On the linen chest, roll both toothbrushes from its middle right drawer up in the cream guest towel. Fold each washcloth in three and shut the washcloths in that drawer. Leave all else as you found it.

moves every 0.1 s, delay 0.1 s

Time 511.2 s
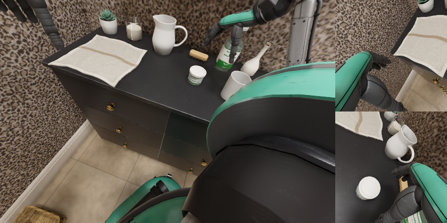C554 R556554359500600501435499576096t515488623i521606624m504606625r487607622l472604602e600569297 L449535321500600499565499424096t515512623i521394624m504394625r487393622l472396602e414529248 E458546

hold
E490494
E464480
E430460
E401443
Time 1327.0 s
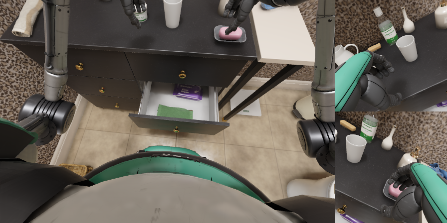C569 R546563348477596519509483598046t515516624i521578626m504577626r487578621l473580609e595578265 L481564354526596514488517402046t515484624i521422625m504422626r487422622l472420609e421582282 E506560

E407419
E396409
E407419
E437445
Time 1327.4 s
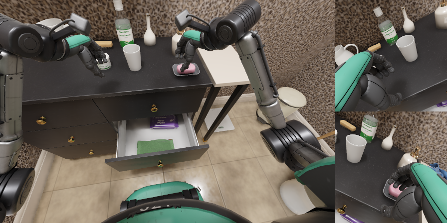C553 R509567352472596511478483596046t515516624i521578626m504577626r487578621l473580609e582582288 L445568338520596521519517403046t515484624i521422625m504422626r487422622l472420609e410585250 E488544

hold
hold
hold
hold
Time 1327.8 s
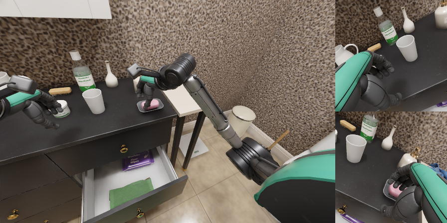C541 R484570348471596505458483589046t515516624i521578626m504577626r487578621l473580609e568585301 L424571321515596525539517410046t515484624i521422625m504422626r487422622l472420609e409589228 E475533

hold
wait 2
B500495500
B500486500
B500475500
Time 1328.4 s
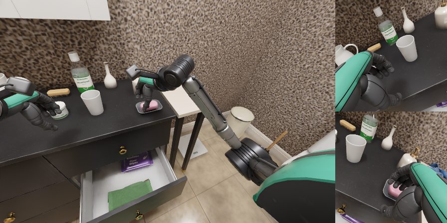C541 R483570348471596505458483589046t515516624i521578626m504577626r487578621l473580609e568585302 L424572321515596525540517410046t515484624i521422625m504422626r487422622l472420609e409589228 E475533

B501466501
B501457501
B501449501
B501443501
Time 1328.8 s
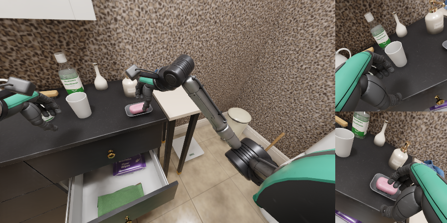C541 R483570348471596505458483589046t515516624i521578626m504577626r487578621l473580609e566585301 L424572320515596525540517410046t515484624i521422625m504422626r487422622l472420609e407589226 E475533

B501440501
B500438501
B501437501
B501439501
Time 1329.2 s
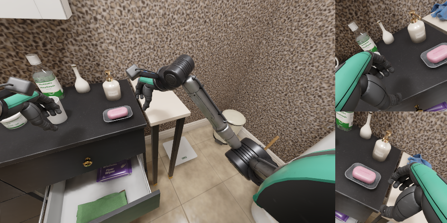C541 R483570348471596504458483589046t515516624i521578626m504577626r487578621l473580609e565585300 L424572320515596525540517410046t515484624i521422625m504422626r487422622l472420609e406589226 E475533

B501444501
B501450501
B501457501
B500465501
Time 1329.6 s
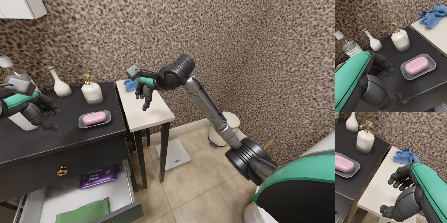C541 R483570348471595504458483589046t515516624i521578626m504577626r487578621l473580609e565585300 L424571320515596525540517410046t515484624i521422625m504422626r487422622l472420609e406589226 E475533

B500476501
B500487500
B501492500
B505486500
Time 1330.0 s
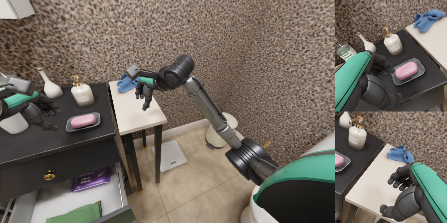C541 R483570348470595504458483589046t515516624i521578626m504577626r487578621l473580609e567585301 L424571320515596525540517410046t515484624i521422625m504422626r487422622l472420609e408589227 E475533

B511474500
L504500504500500500500 B516460500
B519450500
B521445500
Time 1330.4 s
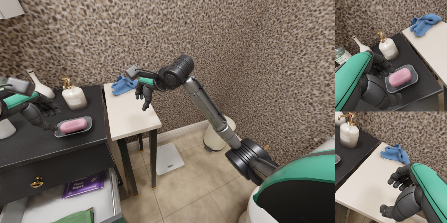C541 R483570348471596505458483589046t515516624i521578626m504577626r487578621l473580609e566585300 L424572321516595526540518410046t515484624i521422625m504422626r487422622l472420609e407589226 E475533

B521444500
B520447500
B517455500
B513466500
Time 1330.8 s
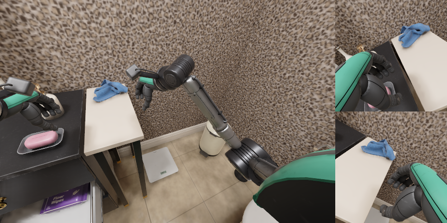C541 R483570348471595504458483589046t515516624i521578626m504577626r487578621l473580609e566585299 L424571320515596525540517410046t515484624i521422625m504422626r487422622l472420609e407589225 E475533

B508480500
L497499496
hold
hold
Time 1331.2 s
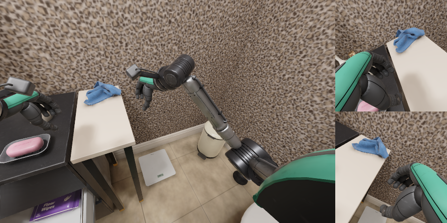C541 R483570348471595504458483589046t515516624i521578626m504577626r487578621l473580609e568585301 L424571320515596525540517410046t515484624i521422625m504422626r487422622l472420609e409589227 E475533

hold
hold
hold
hold
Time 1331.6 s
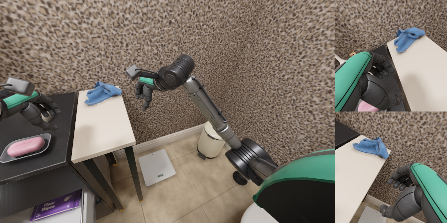C541 R483570348471596504458483589046t515516624i521578626m504577626r487578621l473580609e568585301 L424571320515596525540517410046t515484624i521422625m504422626r487422622l472420609e409589227 E475533

hold
hold
hold
E502500
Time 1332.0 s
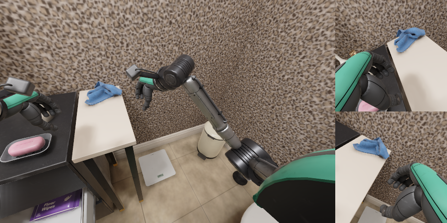C541 R483570348471596505458483589046t515516624i521578626m504577626r487578621l473580609e568585302 L424571320515595525540518410046t515484624i521422625m504422626r487422622l472420609e409589227 E475533

E517501
E545502
E576503
E596503
